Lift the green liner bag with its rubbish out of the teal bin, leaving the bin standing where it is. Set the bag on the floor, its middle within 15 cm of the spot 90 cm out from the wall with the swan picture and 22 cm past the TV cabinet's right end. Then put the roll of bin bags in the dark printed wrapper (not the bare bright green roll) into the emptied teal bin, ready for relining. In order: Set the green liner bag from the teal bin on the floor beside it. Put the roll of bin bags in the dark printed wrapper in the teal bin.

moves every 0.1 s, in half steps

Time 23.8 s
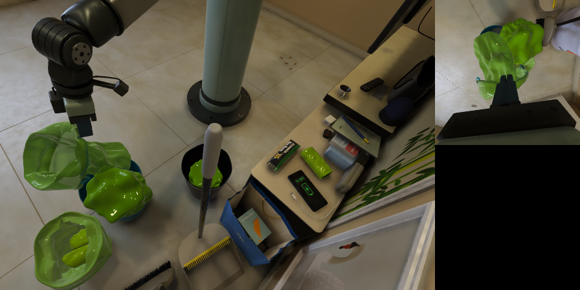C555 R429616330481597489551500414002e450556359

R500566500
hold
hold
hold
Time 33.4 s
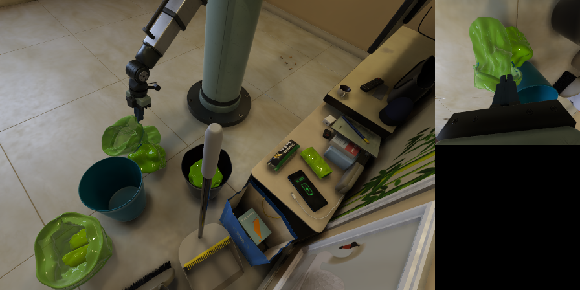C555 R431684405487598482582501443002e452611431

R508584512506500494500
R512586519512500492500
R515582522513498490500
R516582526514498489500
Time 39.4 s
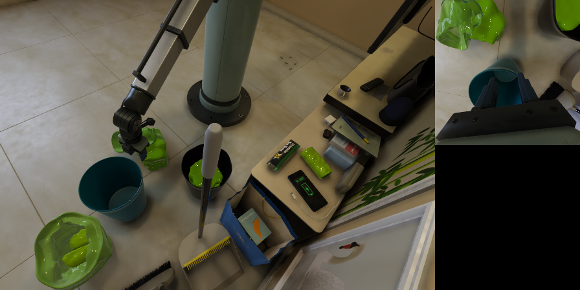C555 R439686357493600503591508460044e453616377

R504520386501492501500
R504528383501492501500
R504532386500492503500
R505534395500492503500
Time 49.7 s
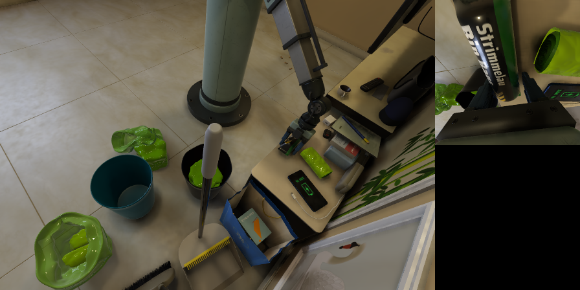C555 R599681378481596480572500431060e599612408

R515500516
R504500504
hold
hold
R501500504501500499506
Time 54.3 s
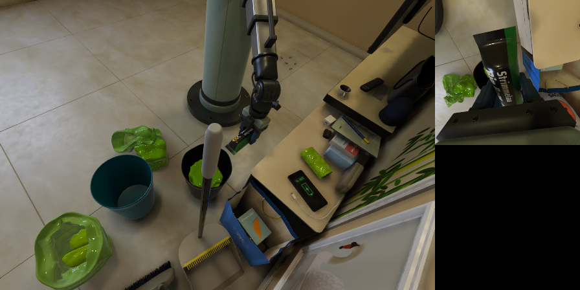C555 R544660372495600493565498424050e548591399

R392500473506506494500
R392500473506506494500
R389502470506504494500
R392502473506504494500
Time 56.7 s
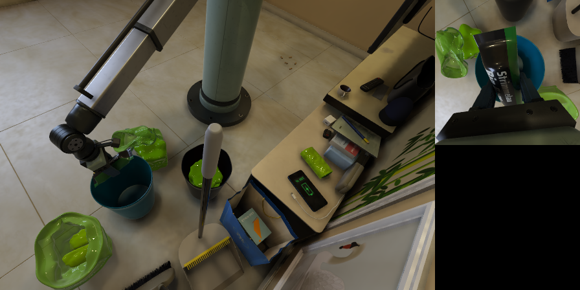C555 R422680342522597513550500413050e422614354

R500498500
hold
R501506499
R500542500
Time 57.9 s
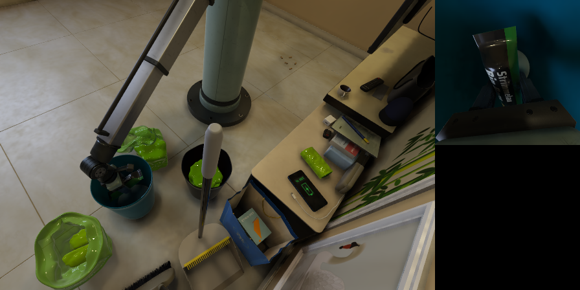C555 R423727342521597512550500413050e422655353

R500610500
R499608499
R500606500
R500580500
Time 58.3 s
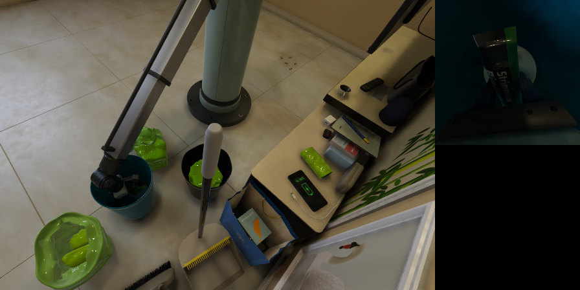C555 R423749342521597512550500413050e421676352

R500556500
R499544499
R500542500
R501526501
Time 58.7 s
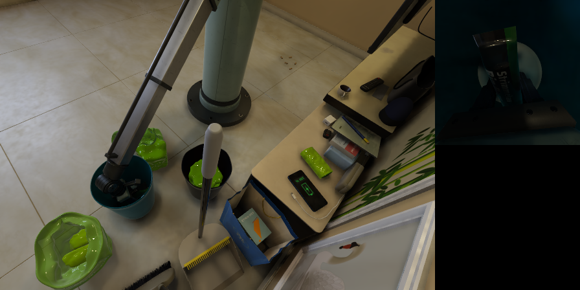C555 R423759342521597512550500413050e421686352

R500508500
hold
hold
R500498500500500500518
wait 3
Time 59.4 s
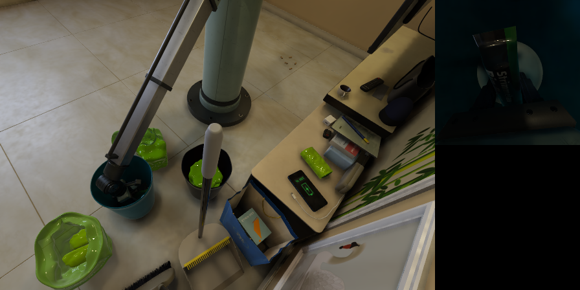C555 R423759342521597512550500413050e421688352

hold
hold
hold
hold
R500484500
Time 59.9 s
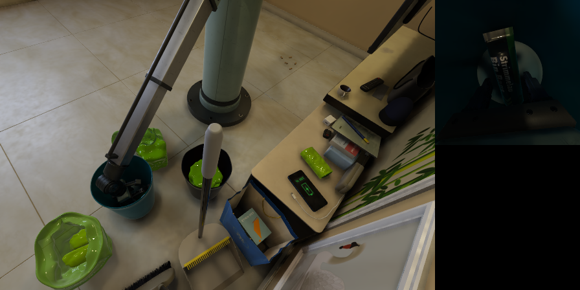C555 R423759342521597512550500413068e421687352

R500456500
R500426500
R500410500
R500404500
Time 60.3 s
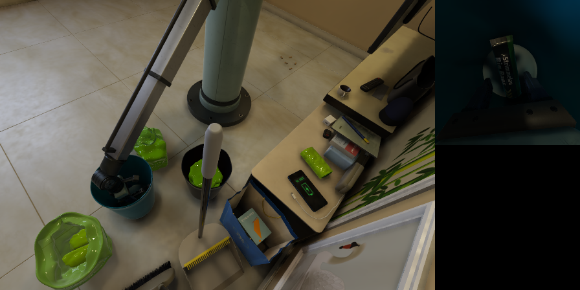C555 R423748342521597512550500413068e421676353

R500398500
R501396501
R500392500
R500398500
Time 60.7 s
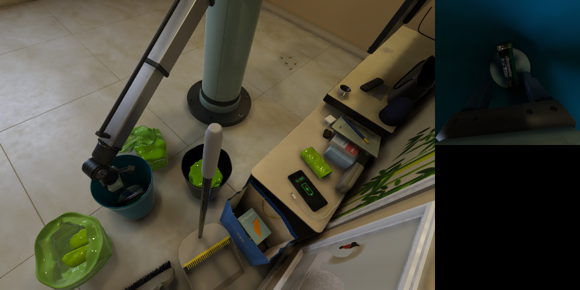C555 R423725343521597512550500413068e422655353

R500396500
R500398500
R500396500
R500398500
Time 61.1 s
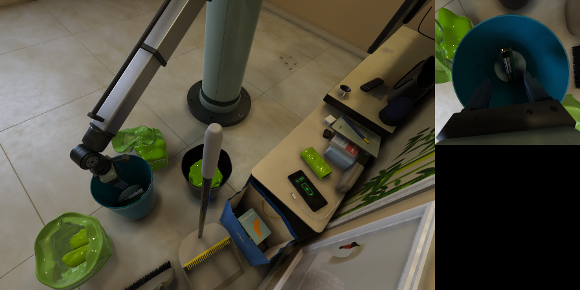C555 R423703342521597512550500413068e422635354

R500396500
R500396500
R500396500
R500420500
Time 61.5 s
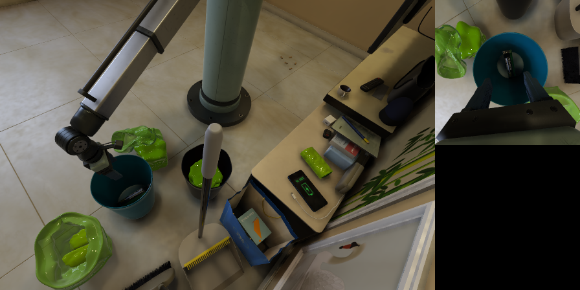C555 R423682343521597512550500413068e423616355

R500458500
hold
hold
hold
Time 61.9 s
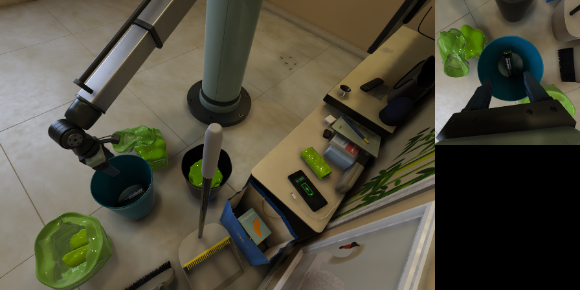C555 R423676343521597512550500413068e423611355

R500500500
hold
hold
hold
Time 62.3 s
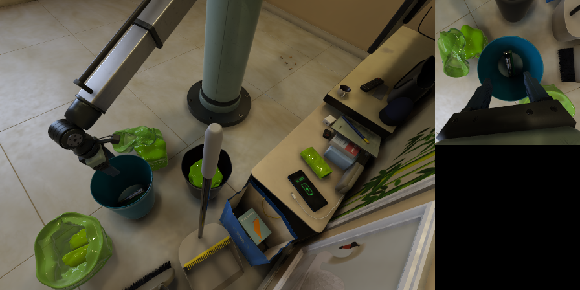C555 R423676342521597512550500413068e423611355

hold
hold
hold
hold
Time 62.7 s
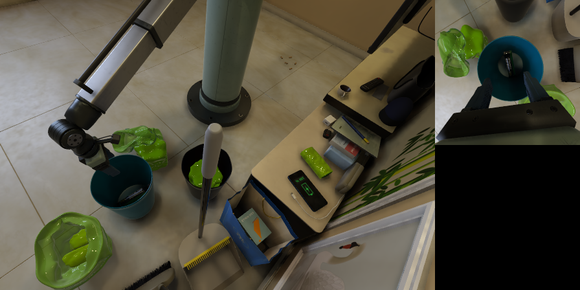C555 R423676343521597512550500413068e423611355

done
